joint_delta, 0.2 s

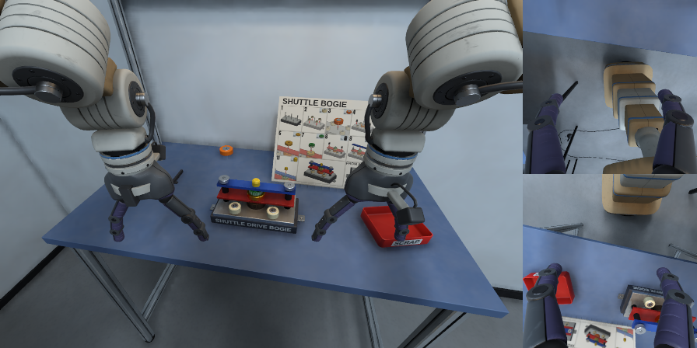R joints 135 18 -116 105 -68 37 84, 371 -175 186, 0 0 -100, 0 100 0, 126, tips 0 -74 146, 0 74 147. L joints 134 19 -114 105 -71 36 -97, 371 175 188, 0 0 -100, 0 -100 0, 126, tips 0 75 146, 0 -74 147. Torso joints 471. Base. Camera 111 0 507, 81 -1 -59, -1 -100 0

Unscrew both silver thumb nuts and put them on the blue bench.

R500499500499500501499500 L500500500499500500499500 B539514484
